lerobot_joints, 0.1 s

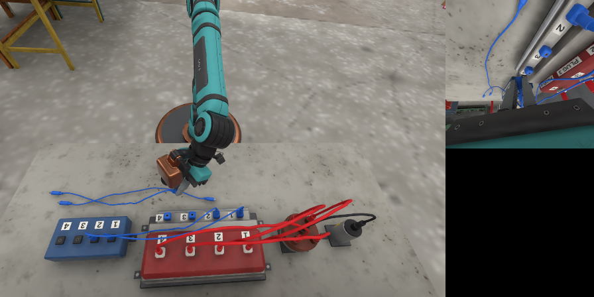R joints 20 -3 108 -34 59 71, 609 -315 131, 12 -55 -82, 98 22 0, 12. Base. Camera 892 -354 720, -50 32 -81, 44 89 8
{"j1.pos": 20.2, "j2.pos": -3.2, "j3.pos": 108.3, "j4.pos": -33.8, "j5.pos": 59.3, "j6.pos": 70.7, "grip.pos": 11, "forward.pos": 0.0, "left.pos": 0.0, "turn_left.pos": 0.0}

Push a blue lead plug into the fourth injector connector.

{"j1.pos": 19.4, "j2.pos": -5.4, "j3.pos": 115.2, "j4.pos": -57.6, "j5.pos": 43.5, "j6.pos": 80.8, "grip.pos": 0, "forward.pos": 0.2, "left.pos": 0.0, "turn_left.pos": 0.0}
